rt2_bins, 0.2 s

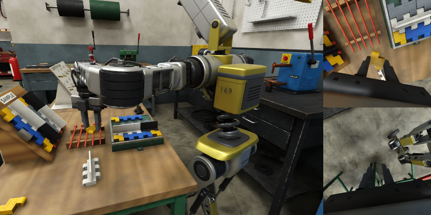R 291 -215 153, 0 0 -100, -91 41 0, 28. L 214 484 118, 0 0 -100, -79 -62 0, 38. Base. Camera -410 651 412, 74 -58 -34, -61 -79 2

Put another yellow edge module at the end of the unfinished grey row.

0 128 128 128 128 128 128 191 148 102 128 127 128 155 190 128 128 128
